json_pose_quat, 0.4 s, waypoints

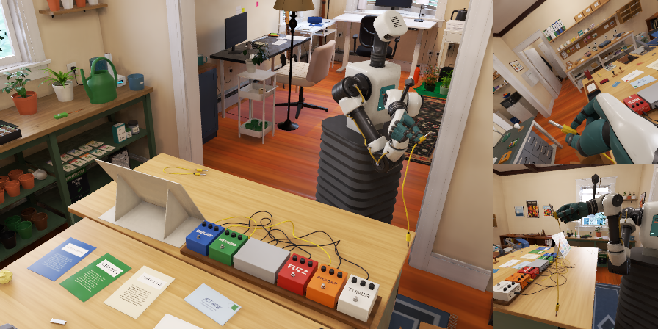R 489 -299 466, 93 8 -36, 8 -100 0, 1, tips 16 34 125, 16 57 125, 7 44 64, -10 42 57, -21 41 52. Base. Camera 1299 -1405 1051, -76 43 -48, 49 87 0
{"arm": {"position": [0.489, -0.299, 0.466], "rotation": [0.022, -0.824, -0.036, -0.565], "gripper": 0.001, "thumb": [0.016, 0.034, 0.125], "index": [0.016, 0.057, 0.125], "middle": [0.007, 0.044, 0.064], "ring": [-0.010, 0.042, 0.057], "little": [-0.021, 0.041, 0.052]}, "base": [0.000, 0.000, 0.000]}

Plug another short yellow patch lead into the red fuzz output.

{"arm": {"rotation": [0.022, -0.824, -0.037, -0.566], "gripper": 0.000, "thumb": [0.017, 0.043, 0.122], "index": [0.017, 0.048, 0.123], "ring": [-0.010, 0.043, 0.056], "little": [-0.022, 0.041, 0.052]}}
